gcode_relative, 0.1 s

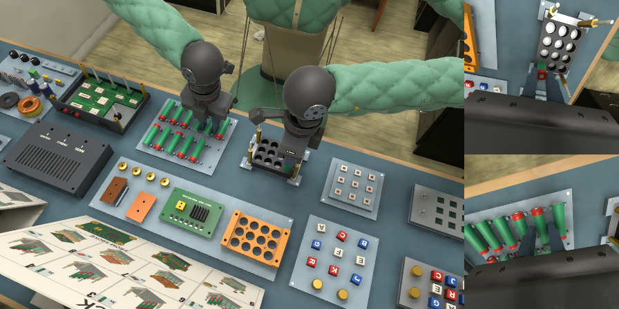R 698 -27 15, 0 1 -100, 0 100 1, 24. L 747 195 72, 0 0 -100, -100 0 0, 17. Base. Camera 1134 222 698, -47 -21 -86, -38 93 -1

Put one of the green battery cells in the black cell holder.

T1 G91 G1 X0.1 Y0.0 Z0.0 A0.0 B0.3 C0.0 S23.7
T2 G91 G1 X0.0 Y0.0 Z0.0 A-0.1 B-0.1 C0.0 S0.0
